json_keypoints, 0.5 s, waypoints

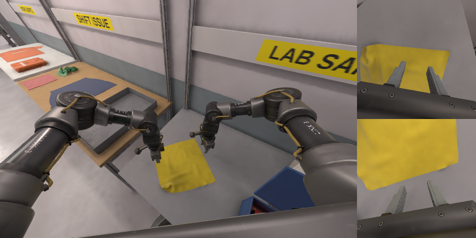R 486 -202 889, -1 0 -100, 99 12 -1, 48. L 452 81 891, -1 0 -100, 99 12 -1, 48. Base. Head -6 47. Camera 129 -9 1546, 68 -7 -73, -10 -100 0
{"right": {"points": [486.7, -201.7, 1008.9, 452.2, -206.1, 889.1, 519.6, -198.0, 888.6]}, "left": {"points": [453.2, 80.9, 1010.9, 486.0, 84.7, 890.7, 418.8, 76.9, 891.1]}, "base": [0.0, 0.0, 0.000], "head": [-0.098, 0.819]}

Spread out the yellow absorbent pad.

{"right": {"points": [611.2, -164.9, 1009.0, 577.9, -171.6, 889.1, 644.5, -158.4, 889.0]}, "left": {"points": [556.2, 116.6, 1010.2, 589.2, 122.5, 890.1, 522.9, 109.6, 890.2]}, "base": [0.3, 0.0, 0.000]}
